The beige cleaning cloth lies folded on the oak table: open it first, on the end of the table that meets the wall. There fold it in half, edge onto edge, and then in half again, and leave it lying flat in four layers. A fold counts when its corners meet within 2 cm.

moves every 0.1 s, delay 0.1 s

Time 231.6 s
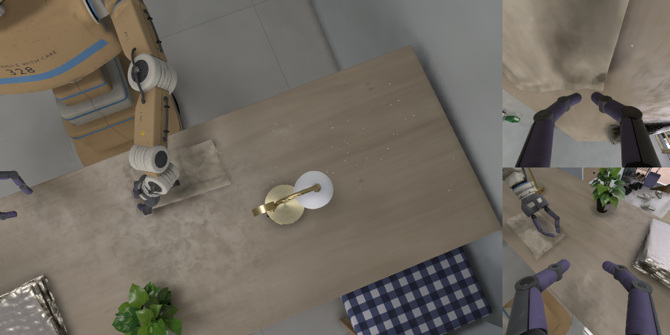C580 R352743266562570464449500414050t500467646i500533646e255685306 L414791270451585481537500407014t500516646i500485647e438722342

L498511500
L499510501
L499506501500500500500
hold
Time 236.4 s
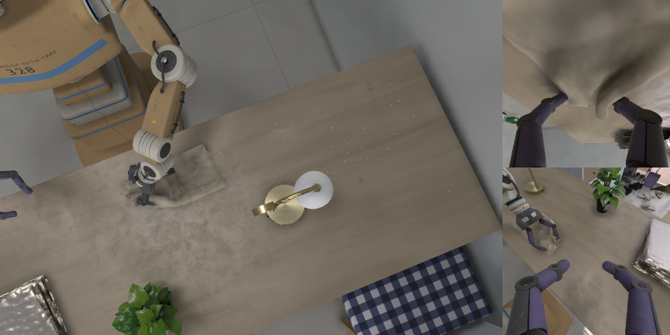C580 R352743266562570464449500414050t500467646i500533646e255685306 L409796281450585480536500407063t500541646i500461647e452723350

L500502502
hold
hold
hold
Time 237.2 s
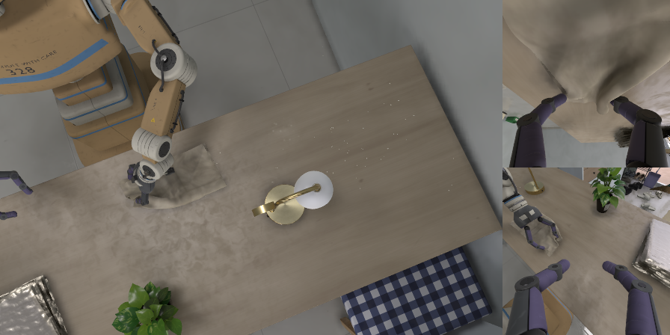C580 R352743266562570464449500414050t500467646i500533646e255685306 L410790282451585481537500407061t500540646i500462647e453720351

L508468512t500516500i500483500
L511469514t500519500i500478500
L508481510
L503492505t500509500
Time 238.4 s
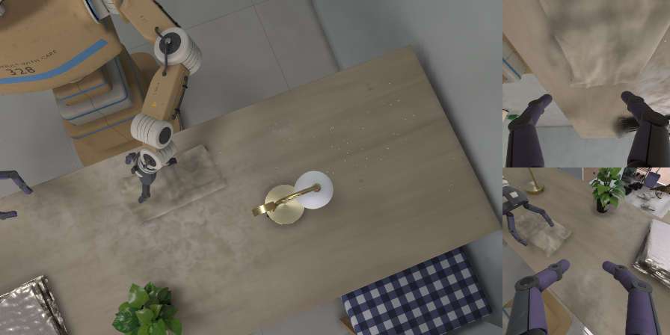C580 R352743266562570464449500414050t500467646i500533646e255685306 L414780285450585481536500407107t500562646i500439647e456714355

hold
hold
L497506491499498501500t500498501i500503501
L494513481499496502500t500493501i500510501
L492517477499495502500t500498500i500504500
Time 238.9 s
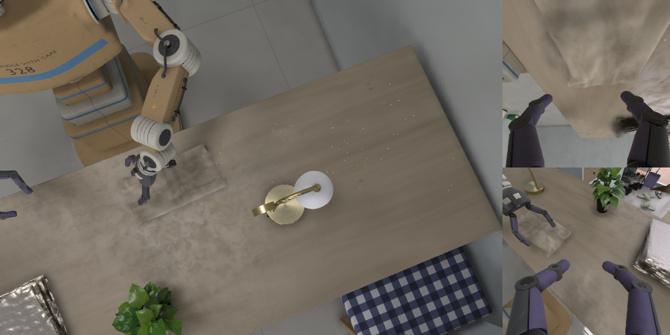C580 R352743267562570464449500414050t500467646i500533646e255685306 L412783281450584479539500408101t500560647i500442647e453716352

L492516478499495502500t500493501i500510501
L493516480499496502500t500501499i500497499
L495515483498496502500
L496513490i500494499
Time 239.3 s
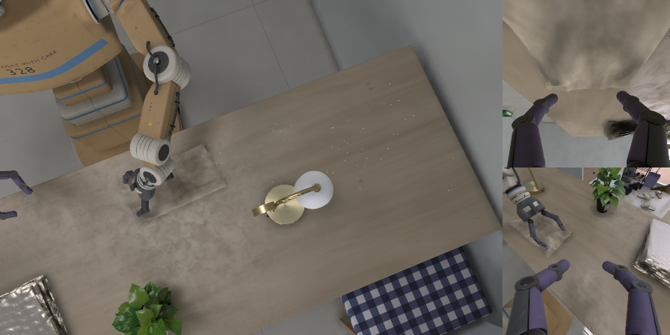C580 R352743266562570464449500414050t500467646i500533646e255685306 L410791271448582475544501410098t500558646i500444647e447722347

L498511496
L499510499
L499510500
hold
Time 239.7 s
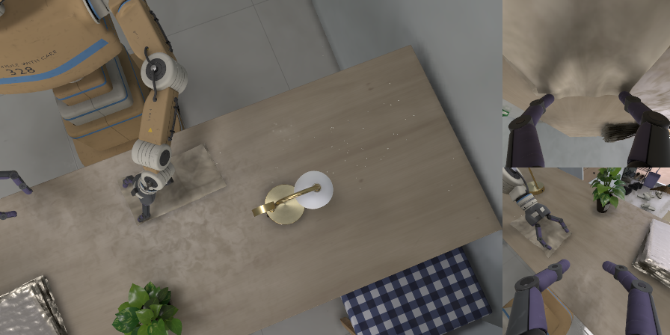C580 R352743266562570464449500414050t500467646i500533646e255685306 L409795270448582474545500411100t500559646i500442647e445726345

L500502501
hold
hold
hold
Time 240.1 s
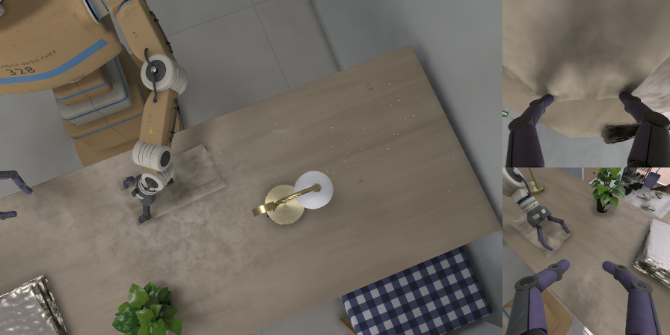C580 R352743266562570464449500414050t500467646i500533646e255685306 L409796270449582474545500411101t500559646i500441647e445726345

hold
hold
hold
L499499504t500510500i500491500
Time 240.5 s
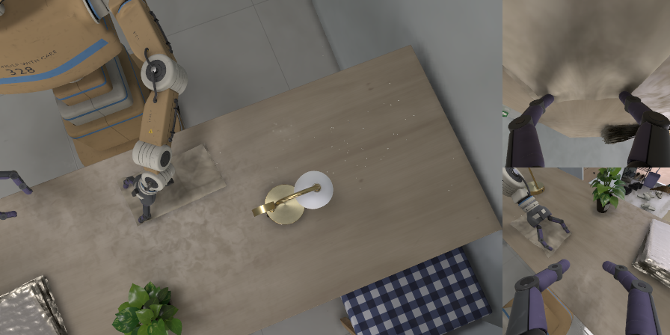C580 R352743266562570464449500414050t500467646i500533646e255685306 L409796270449582474545500411101t500559646i500441647e445726345

L498499506t500511500i500489500
L497499507t500511499i500489499
L497498507i500493499
Lt500500501
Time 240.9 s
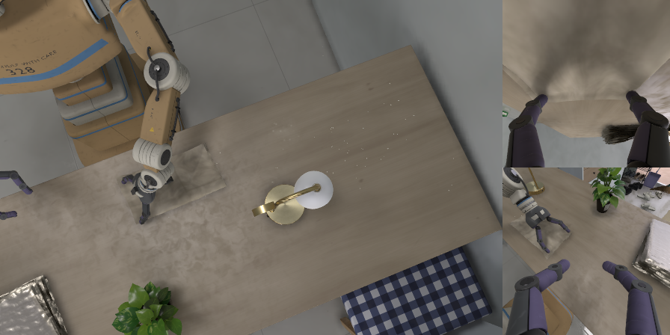C580 R352743266562570464449500414050t500467646i500533646e255685306 L408796272449582474545500411126t500572645i500429646e448726347

Lt500497501i500499500
L499492502t500494501i500502501
L500485503t500491501i500510503
L501476508t500487502i500518504
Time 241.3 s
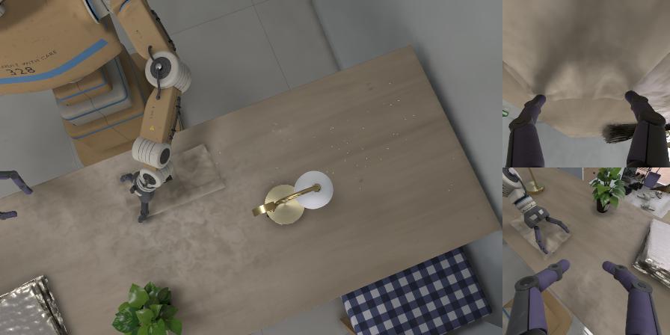C580 R352743266562570464449500414050t500467646i500533646e255685306 L408793272449582474545500411118t500566647i500431647e448724347

L503470516t500486502i500523504
L505468525t500507499i500495498
L506469530
L504480522
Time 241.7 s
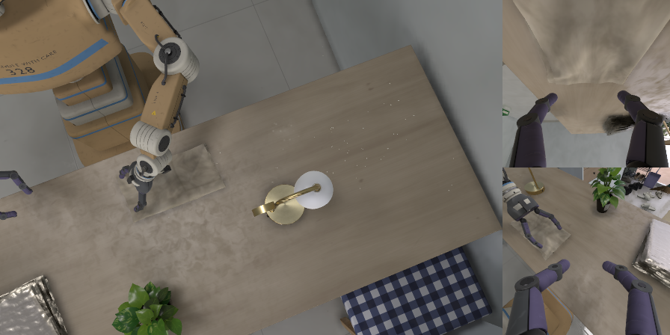C580 R352743267562570464450500414050t500467646i500533646e255685306 L410780282449582473545499411114t500567647i500436648e457718355

hold
hold
hold
L505493503500505494500t500493500i500505500
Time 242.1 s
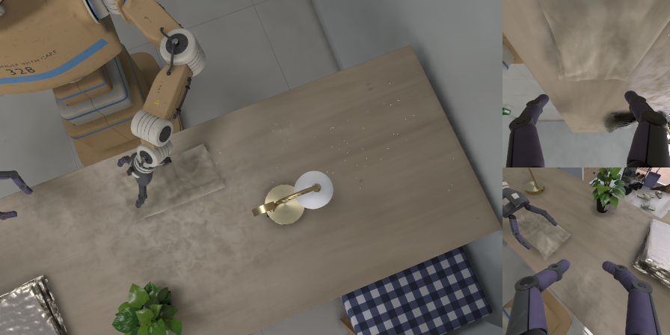C580 R352743266562570464449500414050t500467646i500533646e255685306 L410779283449582474545500411119t500568646i500433647e458717356

L510487504498509487500t500487500i500511500
L511483504497511484500i500511500
L512484504498511484500t500493500i500511500
L512484504498511484500t500496500i500511500
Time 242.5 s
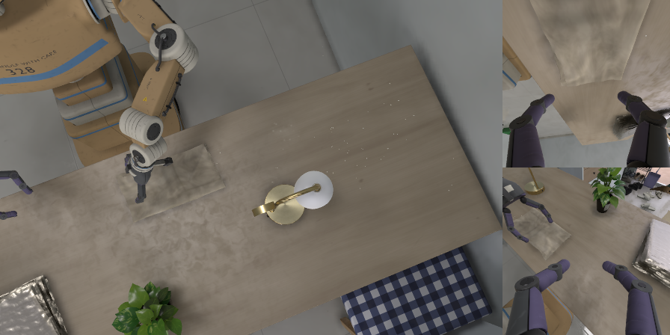C580 R352743267562570464449500414050t500467646i500533646e255685306 L415774284462590478530490405094t500555646i500445647e452707355

L513485504498510484500t500496500i500511500
L513485505498511484500t500494500i500511500
L513486505498511484500t500493500i500510500
L513487505497511484500t500492500i500505500
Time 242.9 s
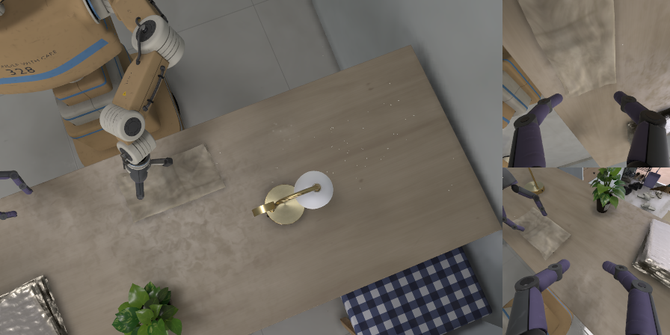C580 R352743266562570464449500414050t500467646i500533646e255685306 L421769285480596480512482402073t500549646i500458647e446698355

L513487506497511484500t500492500i500504500
L514488506498510484500t500493500
L515489506498510484500t500500499i500507499
L515490506498511484500t500498500i500501500
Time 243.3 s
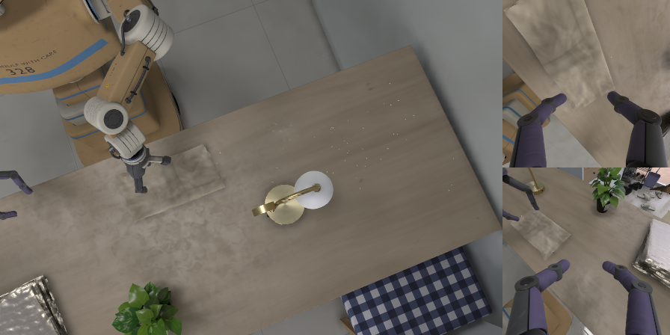C580 R352743266562570464449500414050t500467646i500533646e255685306 L428764287499597478493478403061t500541646i500463647e441692357

L515490506497511484500t500498500i500499500
L515490506497511484500e491486506
L515491506498511484500
L516491507498511484500
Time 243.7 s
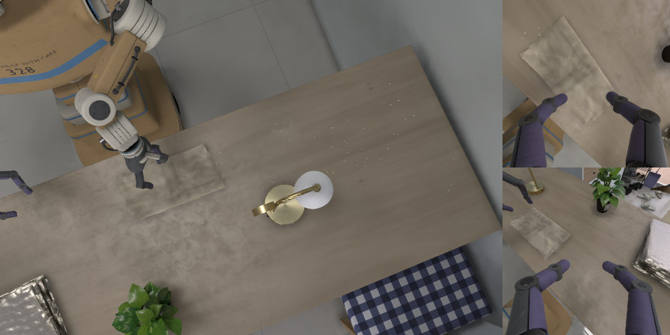C580 R352743266562570464449500414050t500467646i500533646e255685306 L434760289517595473472479407060t500539646i500463647e439686360

L516491507497511484500
L516491507497510485500
L516491506498510484500
L516491506498511484500
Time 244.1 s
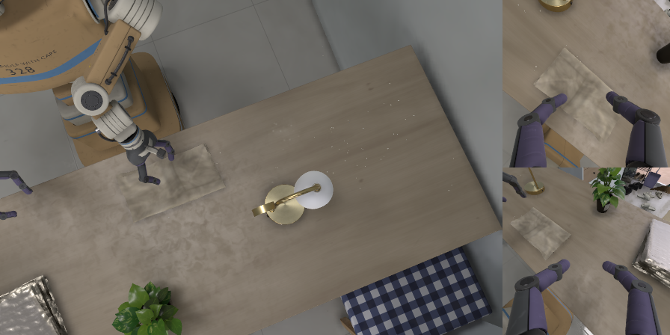C580 R352743266562570464450500414050t500467646i500533646e255685306 L442757291533588466454484413060t500539646i500462647e438682364

L516491507498511484500
L517491507497511484500
L516492506497511484500
L516492506497511485500
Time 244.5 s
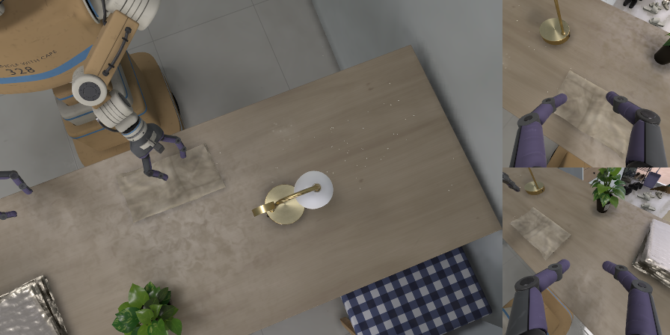C580 R352743266562570464450500414050t500467646i500533646e255685306 L449753293546578456437493422060t500539646i500462647e439679368

L515492507498510486500
L510494505499506491500
L504497502499502496500
hold
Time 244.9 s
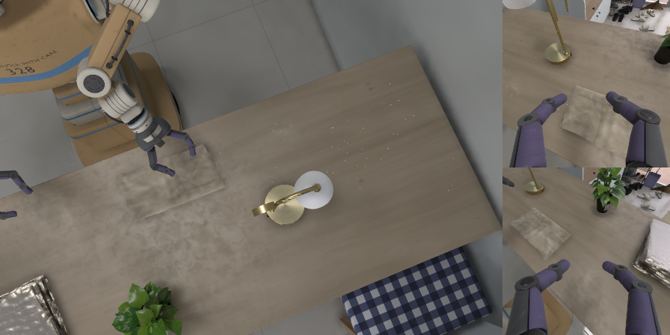C580 R352743266562570464449500414050t500467646i500533646e255685306 L453751294551570450430501429060t500539646i500462647e440678371

L499499501
hold
R500502501e501510494 L500503501e503507497
R500509501e500522489 L500510501e508518494
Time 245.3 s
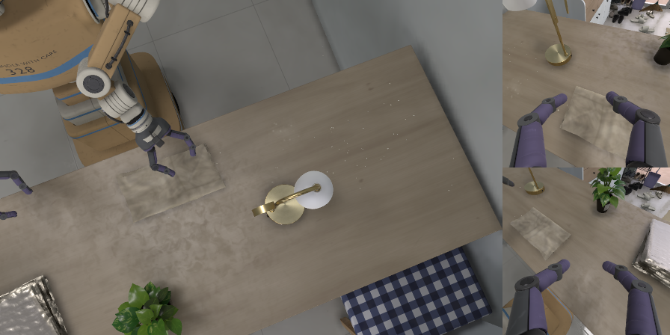C580 R352743267562570464450500414050t500467646i500533646e255686305 L453752294551570450430501429060t500539646i500462647e441678370

R500517500e500533486 L501518501501500500500e512528492
R501522501e500537485 L500522501e512532491
R500527501e501540484 L500527501e512535490
R500525501e502536487 L500525501e510533491
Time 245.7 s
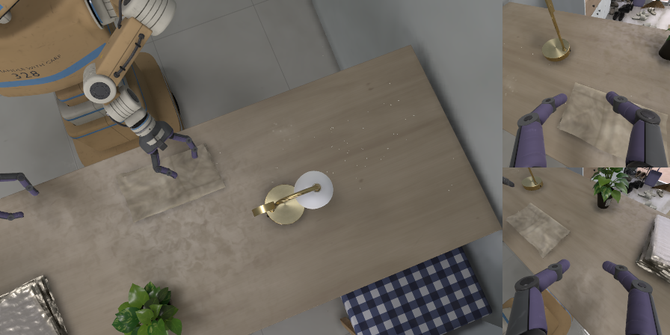C580 R352753266562570464449500414050t500467646i500533646e254701300 L453761294551570451430501429060t500539646i500462647e446691367

R500522501e502533489 L500522501e508530493
R500519502500500500500e503531491 L500520501e506529494
R500521502e503532490 L500521501e507530493
R500520501e503530491 L500519501e506527494
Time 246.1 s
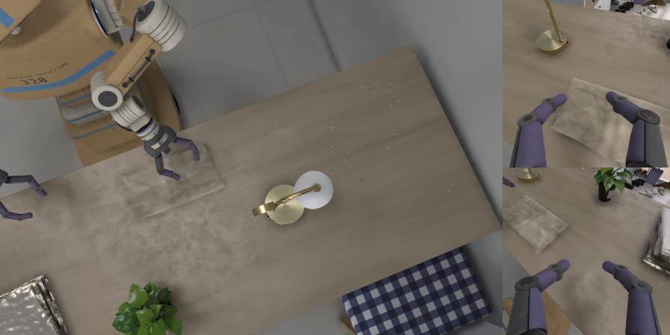C580 R352762266562570464449500414050t500467646i500533646e255714296 L453771294551570451430501429060t500539646i500462647e449703365

R500519501e503529491 L500519501e503524495
R500518501e503528492 L500518501e501521496
R500519501e504529491 L500519501e501521496
R500518501e504529491 L500518501e501520497
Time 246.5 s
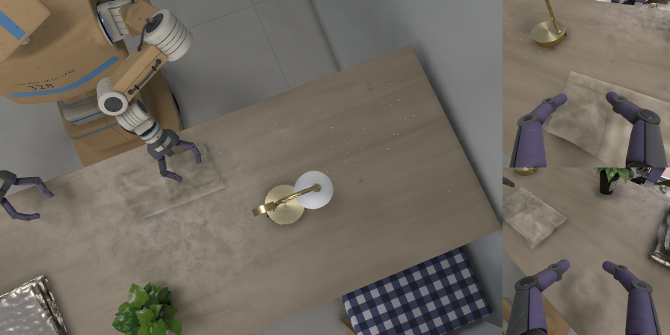C580 R352772266562570464449500414050t500467646i500533646e255726293 L453781294551570451430501429060t500539646i500462647e450712364

R500519502e504532490 L500519502e501521497
R500517502e505532490 L500517502e500520498
R500512502e506529491 L499512502e500517499
Re506521492 Le499510500
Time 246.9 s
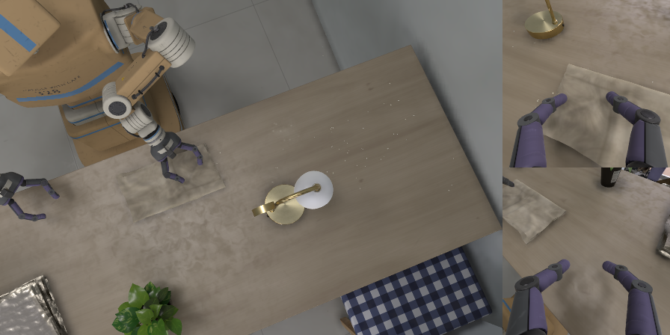C580 R352778266562570464450500414050t500467646i500533646e257738289 L453787294551570451430501429060t500539646i500462647e450719364

L500499502499500500500
L500498501
hold
hold
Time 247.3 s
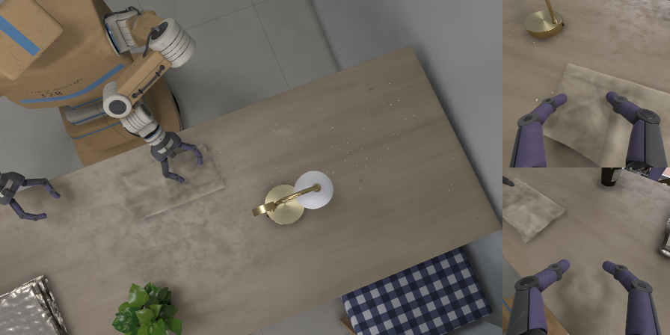C580 R352778267562570464449500414050t500467646i500533646e257740288 L453787294551570450430501429060t500539646i500462647e450720364

L500509501e497501495
L500517502e494500494
L499519502e492499494
R499499501 L499515502500500500500e492500494
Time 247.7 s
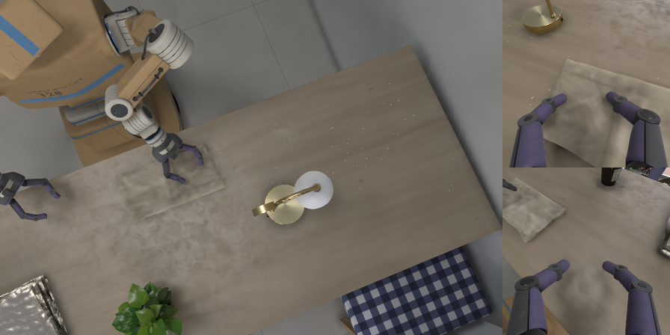C580 R352778267562570464449500414050t500467646i500533646e257740288 L453792294552570450430501429060t500539646i500462647e448719363

L500511502e495502494
L500508501
L500504501
hold
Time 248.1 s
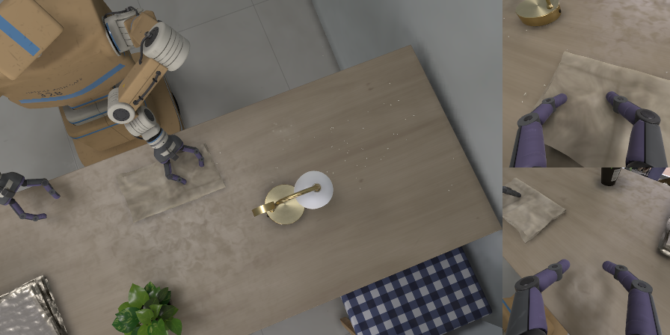C580 R352778267562570464449500414050t500467646i500533646e257740288 L453796294552569450430501429060t500539646i500462647e447719362

hold
hold
hold
hold
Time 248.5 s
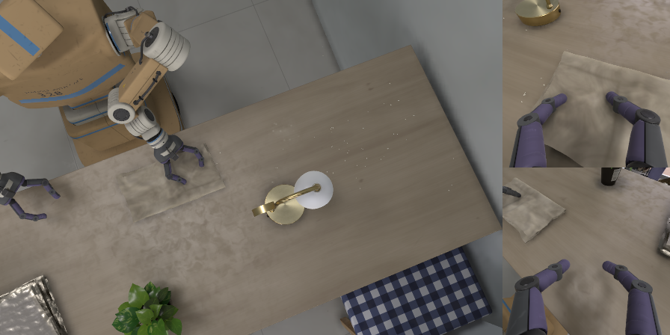C580 R352778266562570464449500414050t500467646i500533646e257740288 L453796294552569450430501429060t500539646i500462647e447719362

hold
hold
hold
hold
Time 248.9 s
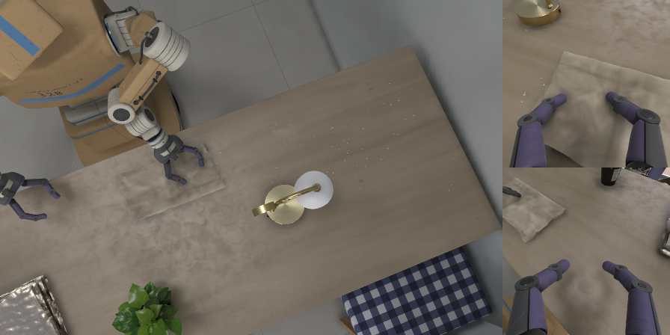C580 R352778266562570464449500414050t500467646i500533646e257740288 L453796294552569450430501429060t500539646i500462647e447719362

hold
hold
hold
hold
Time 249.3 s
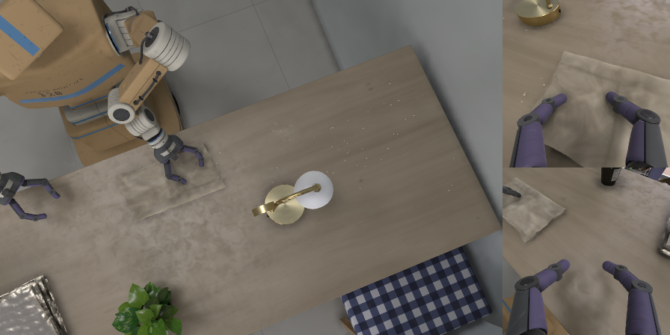C580 R352778266562570464449500414050t500467646i500533646e257740288 L453796294552569450430501429060t500539646i500462647e447719362

hold
hold
hold
hold
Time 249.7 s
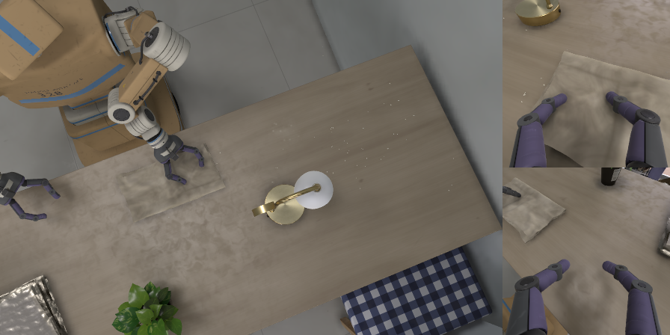C580 R352778266562570464449500414050t500467646i500533646e257740288 L453796294552569450430501429060t500539646i500462647e447719362

hold
Li500499500
hold
hold
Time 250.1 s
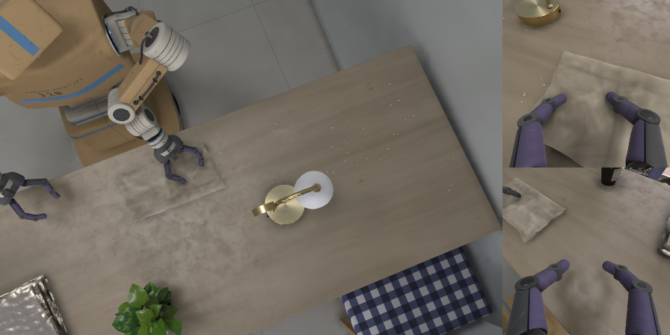C580 R352778266562570464449500414050t500467646i500533646e257740288 L453796294552569450430501429060t500538646i500462647e447719362

hold
hold
hold
hold
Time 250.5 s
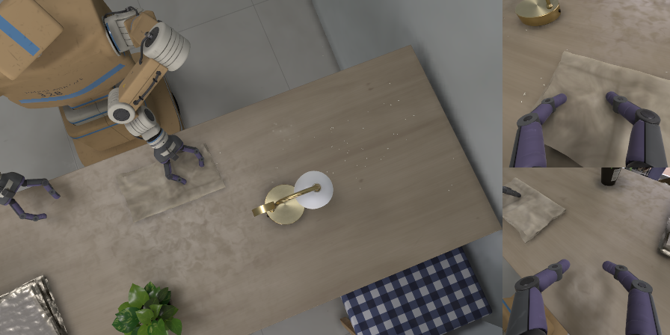C580 R352778266562570464449500414050t500467646i500533646e257740288 L453796294552569450430501429060t500538646i500462647e447719362

hold
hold
hold
hold
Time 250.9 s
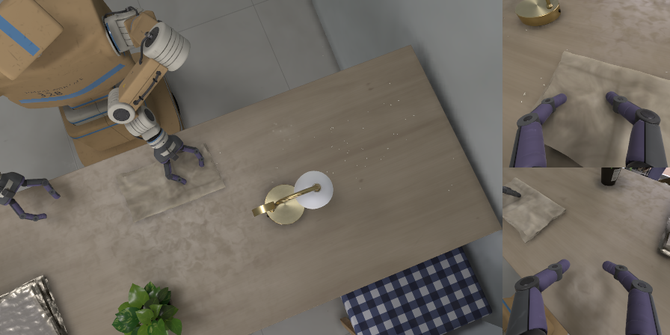C580 R352778266562570464449500414050t500467646i500533646e257740288 L453796294552569450430501429060t500538646i500462647e447719362

hold
Li500500499
hold
hold
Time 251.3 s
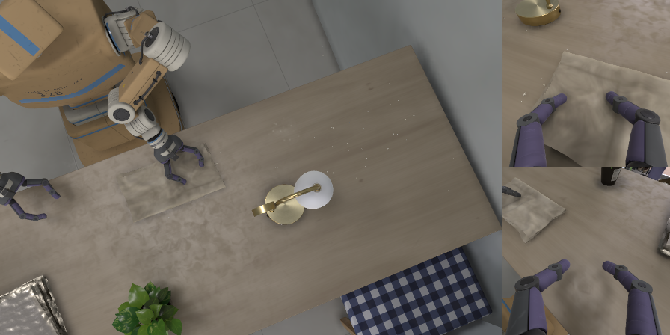C580 R352778266562570464449500414050t500467646i500533646e257740288 L453796294552569450430501429060t500538646i500462646e447719362

Lt500501500i500500501
hold
hold
hold
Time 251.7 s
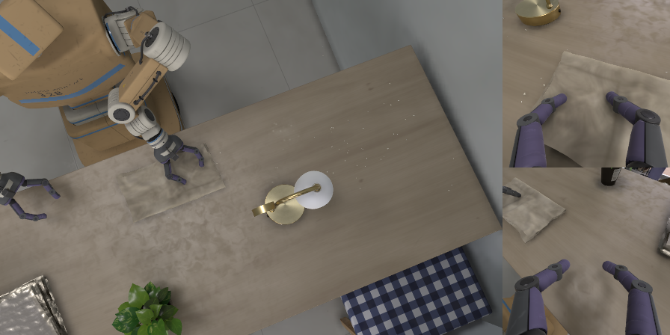C580 R352778267562570464449500414050t500467646i500533646e257740288 L453796294552569450430501429060t500539646i500462647e447719362

hold
hold
hold
hold
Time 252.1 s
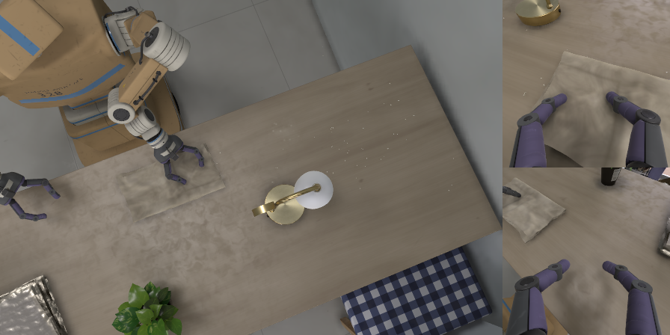C580 R352778266562570464449500414050t500467646i500533646e257740288 L453796294552569450430501429060t500539646i500462647e447719362

hold
hold
hold
hold
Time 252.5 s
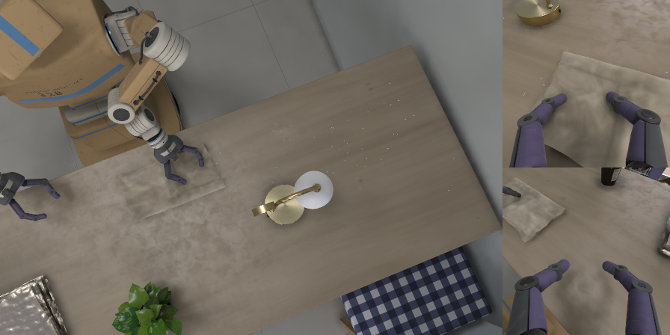C580 R352778266562570464449500414050t500467646i500533646e257740288 L453796294552569450430501429060t500539646i500462647e447719362

hold
hold
hold
hold
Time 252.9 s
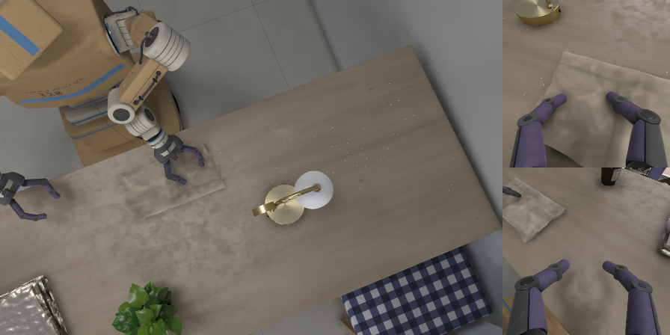C580 R352778266562570464449500414050t500467646i500533646e257740288 L453796294552569450430501429060t500539646i500462647e447719362

hold
hold
hold
hold
hold
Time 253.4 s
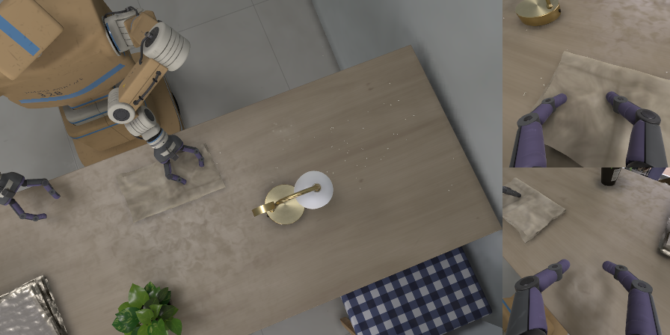C580 R352778266562570464449500414050t500467646i500533646e257740288 L453796294552569450430501429060t500539646i500462647e447719362

Lt500500499
L500501501t500499500
Lt500500501
Lt500500501
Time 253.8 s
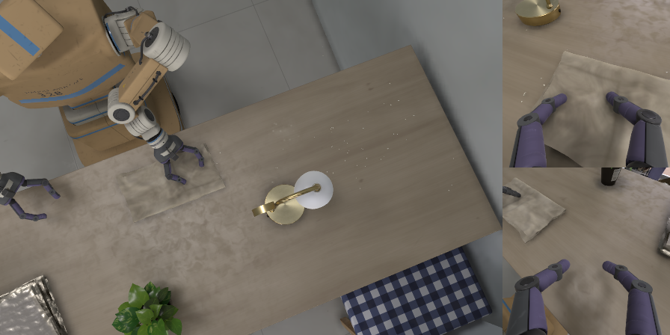C580 R352778266562570464449500414050t500467646i500533646e257740288 L453796294552569450430501429060t500538646i500462647e447719361

L504502503
L514502508500499500500
L524502513500499499500
L529502515500499499500i500499500
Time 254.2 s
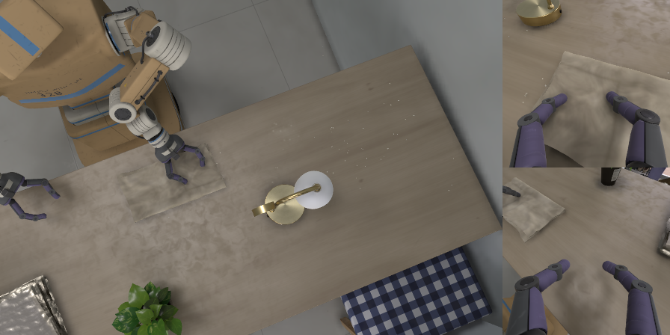C580 R352778266562570464449500414050t500467646i500533646e257740288 L456796296552569450430501428060t500539646i500463647e451720364

L530502515500499499500
L530502515500499499500
L529502515500499499500t500499499i500498500
L529502515500499499500
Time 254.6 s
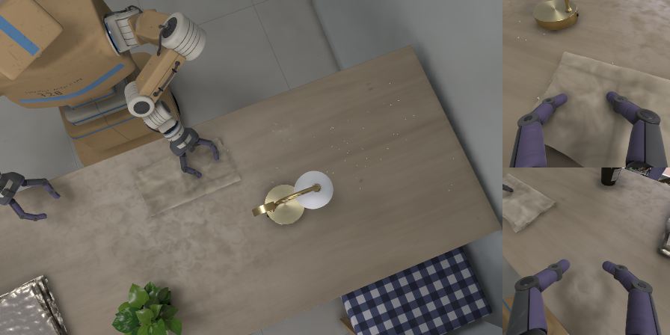C580 R352778266562570464449500414050t500467646i500533646e257740288 L468796301553568449431501428060t500539646i500463646e460723373

L529502515500499499500
L529502515500499499500t500499500
L529501515499499499500
L529502515i500498501
